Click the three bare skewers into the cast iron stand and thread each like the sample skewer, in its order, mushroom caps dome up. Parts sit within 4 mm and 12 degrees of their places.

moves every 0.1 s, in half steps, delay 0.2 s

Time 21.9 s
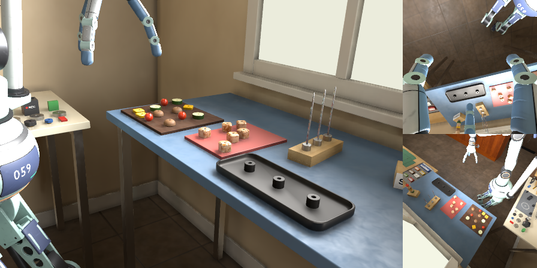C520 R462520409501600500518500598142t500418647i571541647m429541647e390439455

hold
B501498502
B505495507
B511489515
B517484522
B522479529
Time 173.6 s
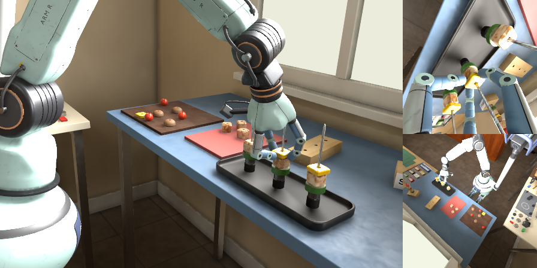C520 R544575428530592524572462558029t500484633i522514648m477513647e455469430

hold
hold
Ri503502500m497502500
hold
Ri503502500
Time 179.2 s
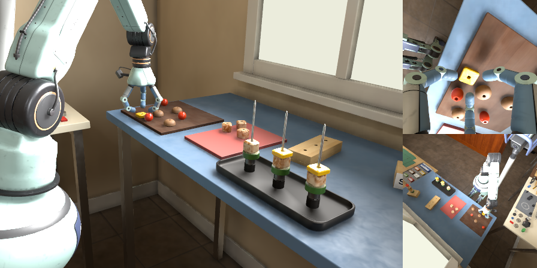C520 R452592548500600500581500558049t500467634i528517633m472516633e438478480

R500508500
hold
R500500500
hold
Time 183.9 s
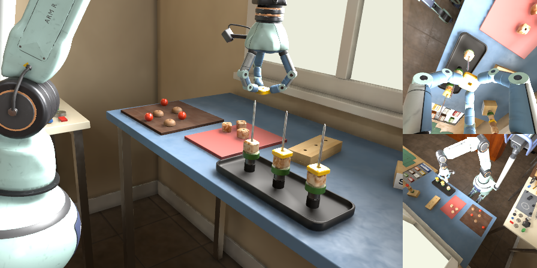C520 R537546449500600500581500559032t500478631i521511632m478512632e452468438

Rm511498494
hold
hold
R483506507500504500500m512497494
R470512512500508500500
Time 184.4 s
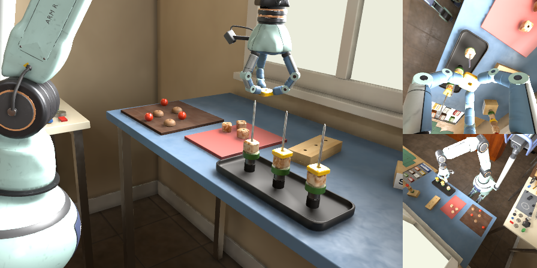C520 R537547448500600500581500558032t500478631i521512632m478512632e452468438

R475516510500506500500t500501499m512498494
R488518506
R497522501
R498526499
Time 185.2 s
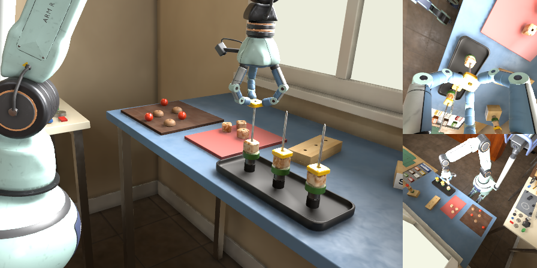C520 R532556450503600502584496554032t500478631i521512632m478512632e448466438

R496536498520500468500
R496536500522500468500t500501500i489499495
R497538501522498468500
R497540501518500471500
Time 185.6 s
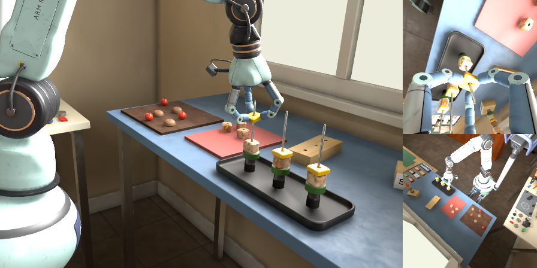C520 R532564450524596516580471552032t500478630i521511632m477513632e440463436

R497540496511502483500
R499538497
R500524500501500498500
hold
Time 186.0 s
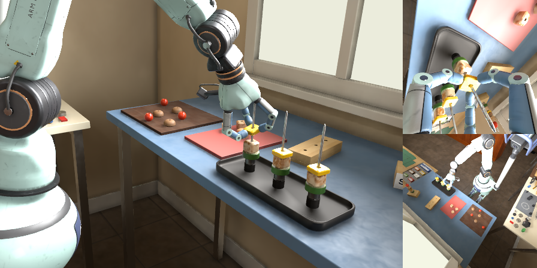C520 R533571450539588526574453548032t500478631i520512632m478514632e439463436

hold
Ri492498496m509498496
R498500499i497500499m503499499
Rt500499500i501501500m499501500
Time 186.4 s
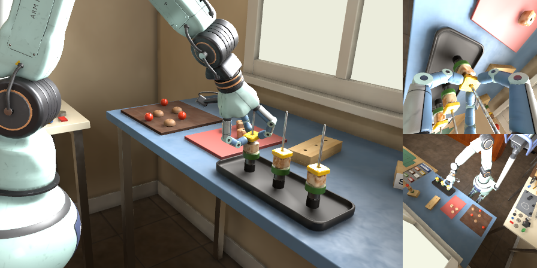C520 R533574450540588526574453548032t500479631i521512632m478513632e441463436

Rt500496500i503502500m497502500
Rt500494500i505502500m495503500
Rt500491502i507504501m494503502
Rm497501501
Rt500495502
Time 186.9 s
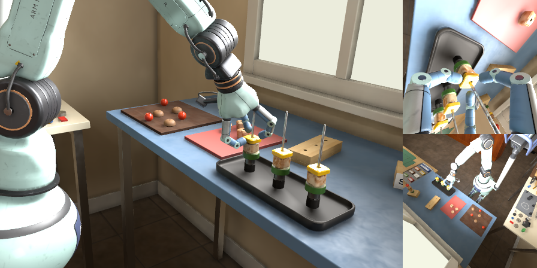C520 R532574450540588526574453548038t500475631i523514632m475515633e441463436

hold
hold
R485480490
R466460483
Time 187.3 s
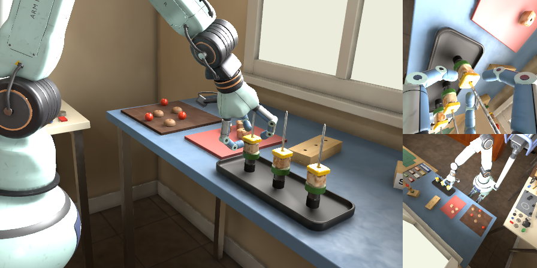C520 R532574450540588526574453548049t500468633i528517633m472516634e441463436

R444462495496498503500
R433476519494498508500
R438494554492498512500
R447508581491498514500
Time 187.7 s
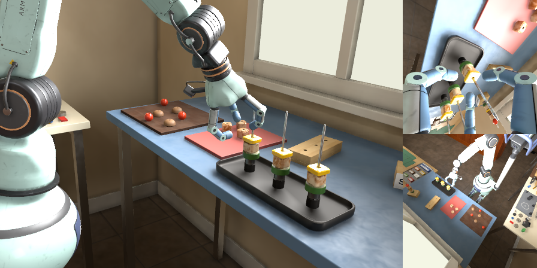C520 R523567449538589525574454549049t500468633i528517633m472516634e431460435

R454514591491498514500
R453512593490498515500
R453512593492498516500
R455514594493498514500
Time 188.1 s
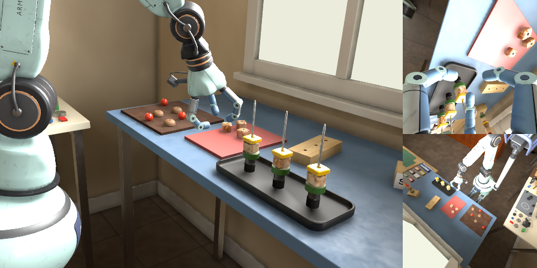C520 R510569468528594518578467553049t500468633i528517633m472516634e425459435

R453516593493498514500
R453514593493498514500
R452514595492498516500
R452514595490498515500
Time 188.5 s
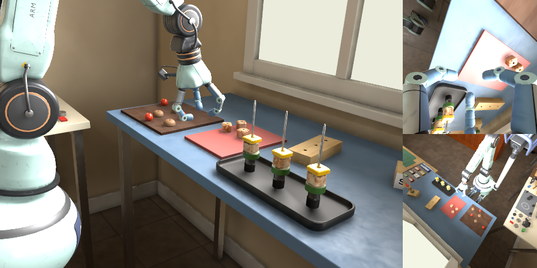C520 R499572488518598512580478556049t500468633i528517633m472516634e431461438

R452516595491498514500
R453516593493500514500
R453516593492500516500
R454516591493498514500
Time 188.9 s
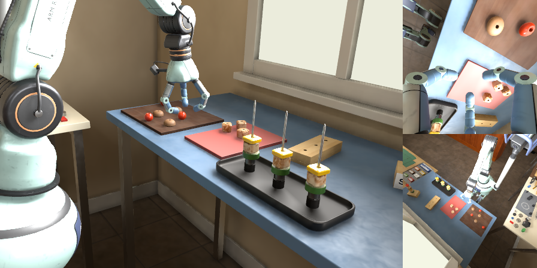C520 R490575506510599505581489558049t500468633i528517633m472516634e437463446

R461514577497498512500
R468512558498500508500
R478508536
R486506520
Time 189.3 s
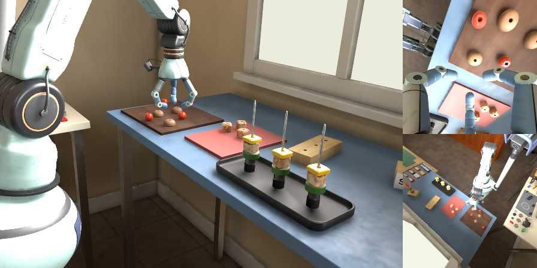C520 R479578525500600499581500559049t500468633i528517633m472516634e443470461

hold
R499500502
R500500500
hold
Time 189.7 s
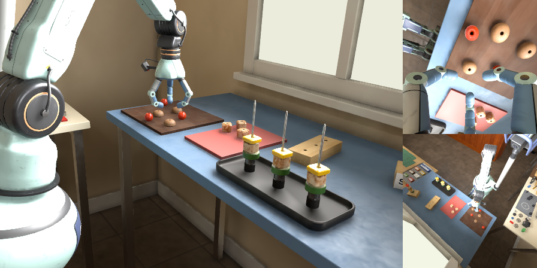C520 R477579528500600500581500559049t500468633i528517633m472516634e443471463

hold
R500520500
R502540501
R502548501
R502544501
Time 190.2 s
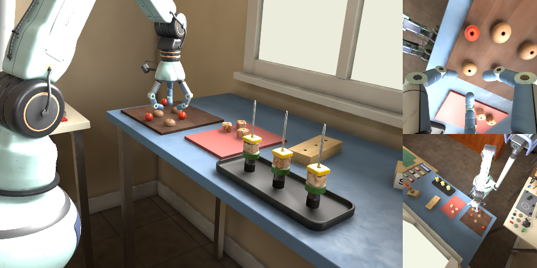C520 R478584528499600500581501559049t500468633i528517633m472516634e444472465

R500538500
R500530500
R500522500
R500516500
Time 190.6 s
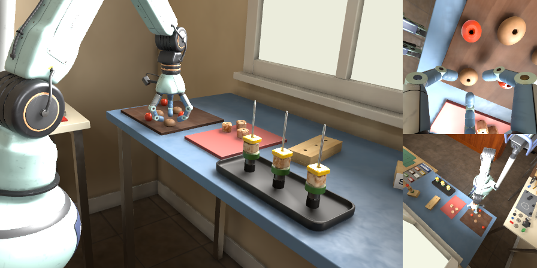C520 R478592528499600500581501559049t500468633i528517633m472516634e447475468

R500508500
hold
hold
hold
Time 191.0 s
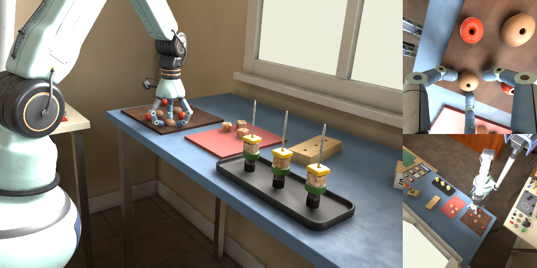C520 R478594528500600500581500559049t500468633i528517633m472516634e447475469

hold
Rt500505499i496497499m504498499
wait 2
Rt500505500i495497500m505497499
Rt500507500
Ri496498500m505497500
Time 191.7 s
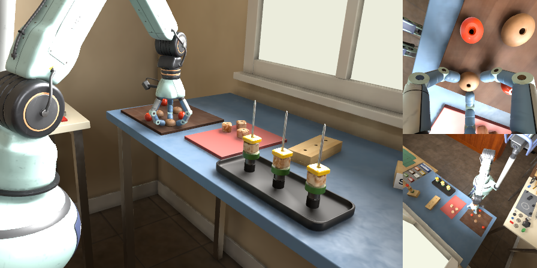C520 R478594528500600500581500559040t500472632i525514632m475514633e447475469

Rt500501500i495498500m504497500
Rt500499499i497498498m502498499
R500502500t500502497i494496496m505497496
Rt500506496i491495494m509496494
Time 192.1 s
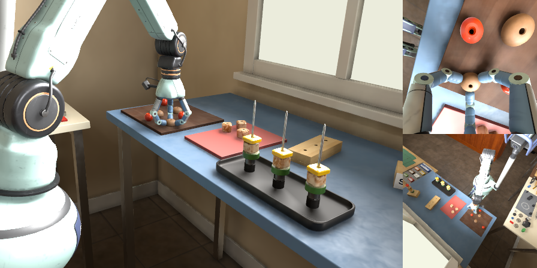C520 R478594528500600500581500559032t500477633i521512633m479512633e447475469

hold
Ri492496496
Rm507495496
hold
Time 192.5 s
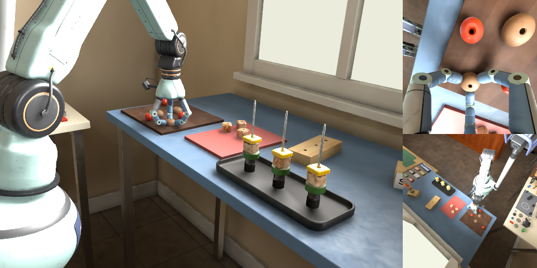C520 R478594528500600500581500559031t500477632i520511632m480512632e447475469

hold
R503470495
R510442485
R527434462
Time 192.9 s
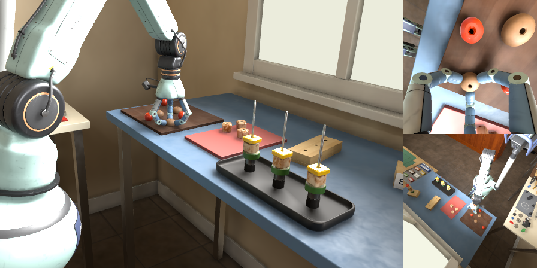C520 R478592528500600500581500559031t500477632i520511632m480512632e446474468

R545436439
R554438426
R554442424498498499500
R554444424
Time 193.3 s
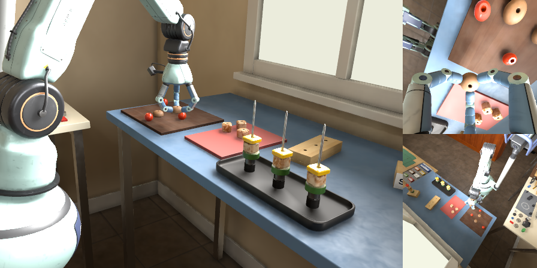C520 R487577516500600501581500559030t500477632i520511632m480512632e443468456

R554444424
R555444422
R557442423m507494496
R557442423
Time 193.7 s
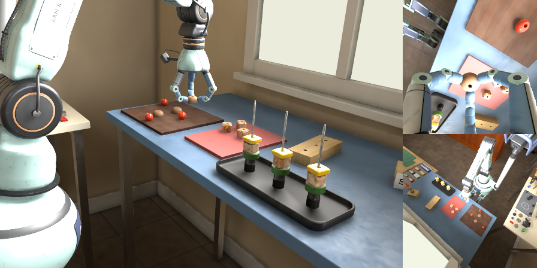C520 R497567501500600500580500559030t500477632i520511632m480512632e441465449

R556444425
R557448423
R558452421
R560458418
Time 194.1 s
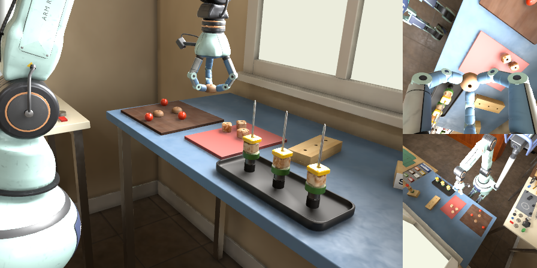C520 R511553482500600501580500559030t500477632i520511632m480511632e439463442

R563466415
R565478412
R564486413
R564494413
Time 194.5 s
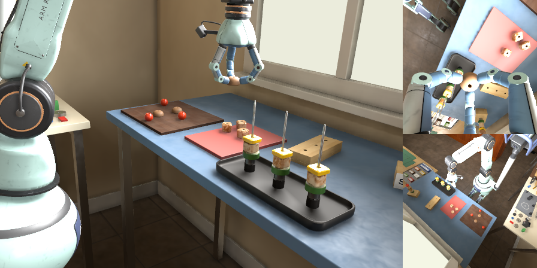C520 R523545466500600500580500560030t500477632i520511632m480511632e441464440

R565498412
R566500410
R566500410
R565502412
